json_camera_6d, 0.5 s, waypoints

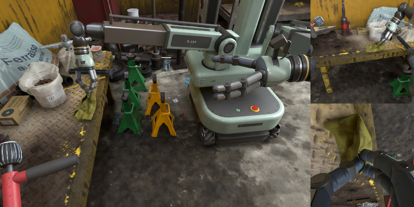R -295 -63 812, 8 96 26, 99 -3 -16, 0, tips 0 -6 146, 12 5 147, -12 6 147. L 157 -74 460, -96 2 29, 20 -67 71, 126, tips 0 75 145, 12 -74 147, -12 -74 147. Camera 1024, -4 -73 -68
{"right": {"position": [-0.295, -0.063, 0.812], "rotation": [0.144, -0.272, 0.951, 0.987, -0.034, -0.159], "gripper": 0.000, "thumb": [0.000, -0.006, 0.146], "index": [0.012, 0.005, 0.147], "middle": [-0.012, 0.006, 0.147]}, "left": {"position": [0.157, -0.074, 0.460], "rotation": [-0.213, -0.741, -0.637, 0.203, -0.671, 0.713], "gripper": 0.126, "thumb": [0.000, 0.075, 0.145], "index": [0.012, -0.074, 0.147], "middle": [-0.012, -0.074, 0.147]}}

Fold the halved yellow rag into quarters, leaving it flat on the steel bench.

{"right": {"position": [-0.288, -0.055, 0.828], "rotation": [0.159, -0.120, 0.980, 0.986, -0.035, -0.164], "gripper": 0.021, "thumb": [0.000, -0.019, 0.145], "index": [0.012, 0.019, 0.146], "middle": [-0.012, 0.019, 0.146]}, "left": {"position": [0.157, -0.074, 0.460], "rotation": [-0.213, -0.741, -0.637, 0.202, -0.671, 0.713], "gripper": 0.126, "thumb": [0.000, 0.075, 0.145], "index": [0.012, -0.074, 0.147], "middle": [-0.012, -0.074, 0.147]}}
